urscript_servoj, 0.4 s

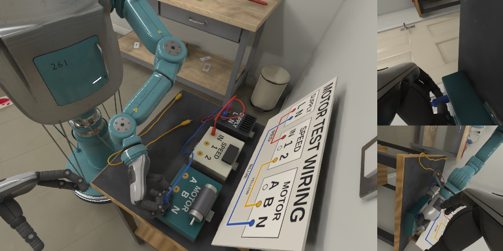R joints 133 74 -141 111 -11 27 20, 520 -256 147, 81 30 -50, -35 94 0, 96, tips 15 -12 123, 21 106 124, 4 102 125. L joints 78 -1 -94 74 -2 -59 20, 639 -82 53, 81 35 -47, -43 90 -7, 1, tips 17 -34 106, 19 -55 109, 7 -45 63. Torso joints 271. Base. Camera 764 -210 579, -38 51 -77, 75 66 7
servoj([2.3142, 1.2988, -2.4648, 1.9387, -0.1888, 0.4718, 0.3549]) # right
rq_move(0) # right
set_thumb([0.015, -0.012, 0.123]) # right
set_index([0.021, 0.106, 0.124]) # right
set_middle([0.004, 0.102, 0.125]) # right
servoj([1.3535, -0.0134, -1.6427, 1.2874, -0.0406, -1.0352, 0.3541]) # left
rq_move(252) # left
set_thumb([0.017, -0.034, 0.106]) # left
set_index([0.019, -0.055, 0.109]) # left
set_middle([0.007, -0.045, 0.063]) # left
set_torso([0.271])
set_base([0.000, 0.000, 0.0000])

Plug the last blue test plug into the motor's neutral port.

servoj([2.3117, 1.2980, -2.4628, 1.9357, -0.1863, 0.4736, 0.3529]) # right
rq_move(64) # right
set_index([0.016, 0.106, 0.124]) # right
set_middle([0.006, 0.044, 0.079]) # right
servoj([1.3499, -0.0181, -1.6458, 1.2782, -0.0431, -1.0309, 0.3566]) # left
rq_move(255) # left
set_thumb([0.019, -0.047, 0.099]) # left
set_index([0.023, -0.037, 0.097]) # left
set_middle([0.007, -0.045, 0.062]) # left
